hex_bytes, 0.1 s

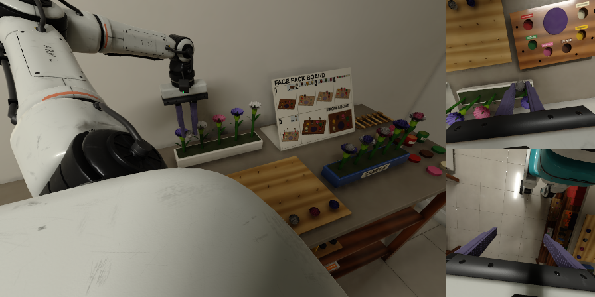R 305 230 -149, 0 100 0, -36 0 93, 128. L -113 410 594, 0 100 0, -94 0 -35, 28. Base. Head 69 39. Camera 602, 0 63 78, 100 0 0

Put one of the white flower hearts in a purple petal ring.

8008008008008008000006F68407B4800800800FFB800800800800800
